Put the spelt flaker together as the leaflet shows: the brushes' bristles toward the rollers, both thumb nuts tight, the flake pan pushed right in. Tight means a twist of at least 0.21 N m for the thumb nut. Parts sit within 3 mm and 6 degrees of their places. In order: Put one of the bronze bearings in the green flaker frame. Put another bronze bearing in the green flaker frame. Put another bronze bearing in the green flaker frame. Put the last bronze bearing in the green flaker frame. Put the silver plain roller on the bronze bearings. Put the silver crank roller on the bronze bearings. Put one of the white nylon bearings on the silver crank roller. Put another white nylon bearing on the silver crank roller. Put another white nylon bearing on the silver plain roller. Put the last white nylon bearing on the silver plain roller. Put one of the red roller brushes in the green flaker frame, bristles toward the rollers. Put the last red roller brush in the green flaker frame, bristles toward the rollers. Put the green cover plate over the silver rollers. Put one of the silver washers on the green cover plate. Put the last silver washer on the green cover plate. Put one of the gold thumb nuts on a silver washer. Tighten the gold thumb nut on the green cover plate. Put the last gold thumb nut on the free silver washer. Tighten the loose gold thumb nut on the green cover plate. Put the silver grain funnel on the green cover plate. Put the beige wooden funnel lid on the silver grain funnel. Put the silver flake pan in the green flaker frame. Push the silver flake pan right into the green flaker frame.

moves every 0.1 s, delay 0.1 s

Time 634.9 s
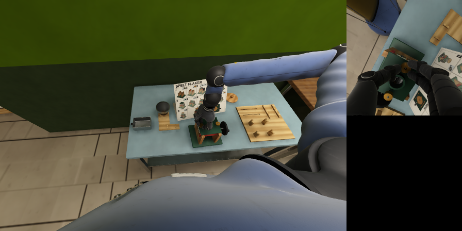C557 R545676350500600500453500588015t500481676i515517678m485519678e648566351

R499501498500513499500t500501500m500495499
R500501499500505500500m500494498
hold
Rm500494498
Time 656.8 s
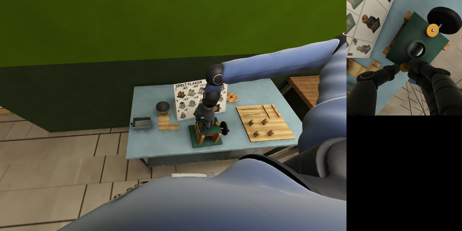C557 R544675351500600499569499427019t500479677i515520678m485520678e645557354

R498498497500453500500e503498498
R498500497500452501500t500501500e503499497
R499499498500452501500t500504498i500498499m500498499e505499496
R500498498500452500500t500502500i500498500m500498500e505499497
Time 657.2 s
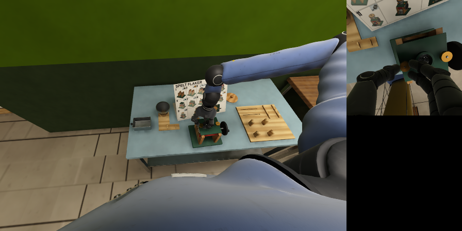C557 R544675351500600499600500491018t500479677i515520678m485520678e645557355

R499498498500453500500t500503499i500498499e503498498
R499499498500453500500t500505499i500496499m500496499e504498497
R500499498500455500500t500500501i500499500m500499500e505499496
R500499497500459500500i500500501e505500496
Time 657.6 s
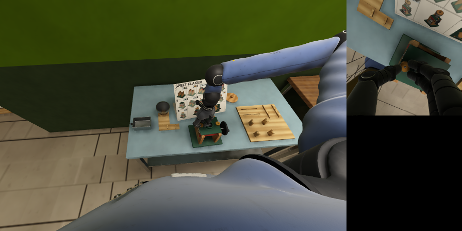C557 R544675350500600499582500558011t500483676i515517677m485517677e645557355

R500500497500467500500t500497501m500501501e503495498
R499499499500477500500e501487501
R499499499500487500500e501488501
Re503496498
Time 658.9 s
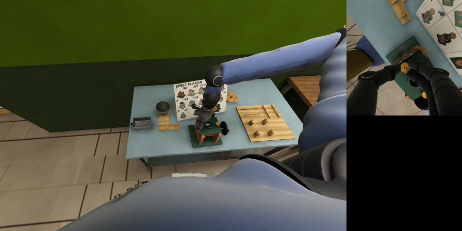C557 R544676350500600499556500583014t500481677i515517678m485518678e644553356

R499500499500532500500
R498499499500533500500
R498500499500533499500
R499500499500532499500
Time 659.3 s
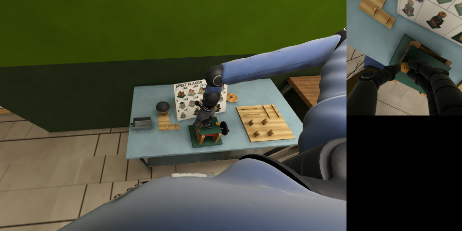C557 R544676350500600499587501549015t500481677i515517678m485518678e644555355

R499500499500532500500m500499499
R499500499500533500500
R499500499501533500500m500499499
R499500499501532500500i500501500
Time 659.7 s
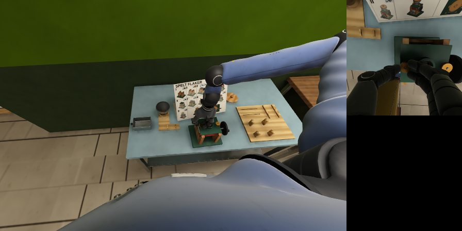C557 R544676351500600499600500502015t500480677i515517678m485518678e645556355

R499500499500532499500t500501500m500499500
R499500500500533499500
R499500500500533500500
R500500500500533500500
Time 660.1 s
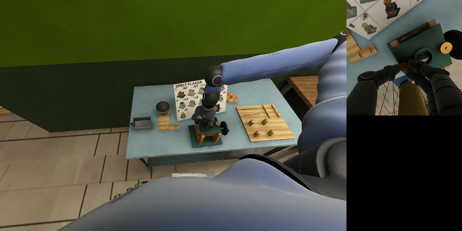C557 R544676351500600499589499454015t500480677i515518678m485517678e644558355

R500500499500533500500m500500501
R500500499500532500500t500502499i500499500
R500500499500532499500
R500500499500532499500
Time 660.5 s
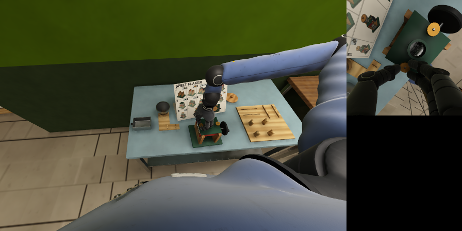C557 R544676351500600499557500418015t500480677i515518678m485518678e646559354

R500500499500532500500m500500499
R500500499500533500500
R500500499500533499500
R500500499500533499500
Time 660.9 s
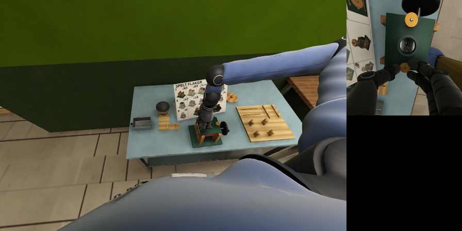C557 R544676351500600499512499401015t500480677i515518678m485518678e647561353

R500500498500532499500t500503499
R500500498500532500500
R500500498501533500500m500499500
R500500498501533500500t500503500
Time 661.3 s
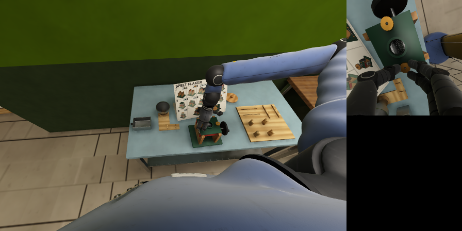C557 R545676351500600499464499407015t500480676i515518678m485518678e647562352

R499500498500533500500
R499500498500532500500
R499501498500532499500m500498500
R499500498500533499500t500503499
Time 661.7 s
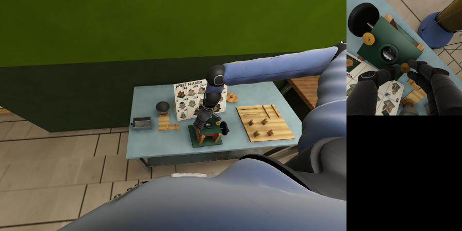C557 R545676351500600500424500435015t500481677i515518678m485519678e647564351

R499500498500533500500
R499501498500533500500
R499500498500533500500t500503499
R499500498500532500500m500497499
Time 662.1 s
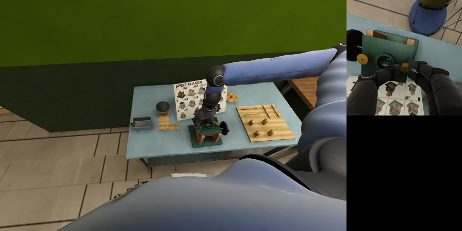C557 R545676351500600500402500479015t500481677i515518678m485519678e648565351

R499500498500532500500i500499501
R498500498500533500500
R498500498500532500500
R498500498500532500500m500497499
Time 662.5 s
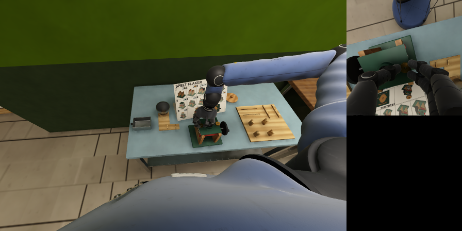C557 R545676351500600499404500528015t500481677i515518679m485518678e648566351

R499500498500532500500
R499500498500533499500i500500499
R498500498500533499500m500496499
R498501498500532500500
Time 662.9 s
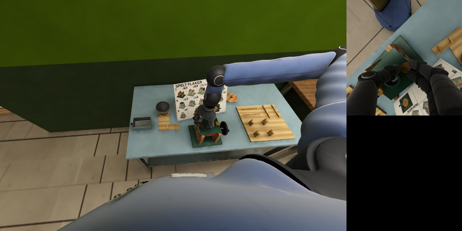C557 R545676350500600499428501570015t500481677i515518679m485519678e648568350

R498500498501528500500
R499500498501522500500
R499500499500513500500
R499500499
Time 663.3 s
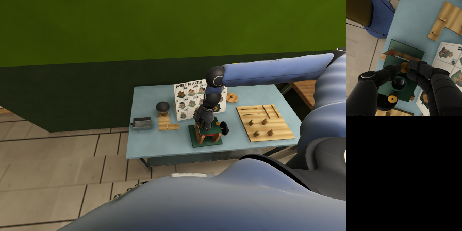C557 R545676350500600500463500593015t500481677i515518678m485519678e648569350

Rt500502499i500499500m500495499
hold
Rt500500499i500501500m500497499
R499499499t500499499m500498498e502495499
R499497498e501490501
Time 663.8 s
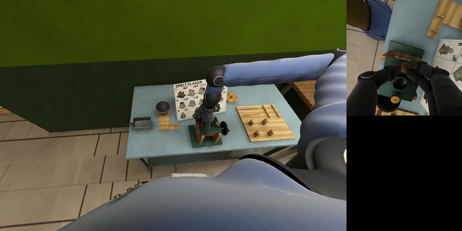C557 R545676350500600500467500594015t500481676i515518678m485518678e648569350

R499496498500493500500i500502500e501486501
R499496499500485500500t500499501m500499500e501482502
R499497499500477500500i500501500m500501500e500480503
R500498499500470500500m500502501e502487500
